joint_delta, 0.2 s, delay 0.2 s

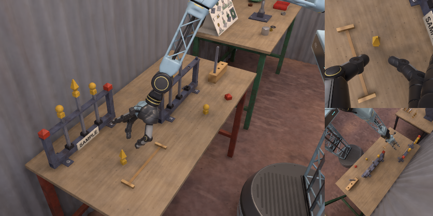R joints 0 70 21 88 2 -1 39, 842 290 102, 36 37 -86, 78 -62 6, 42, tips 0 -34 176, 30 119 162, 0 31 178, -30 124 157. Torso joints 689. Base. Camera 519 1135 964, 18 -77 -61, -97 -23 0

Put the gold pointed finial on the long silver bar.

R475536491449506509503501t500499500i500505494m500500500r500500500 B500500500
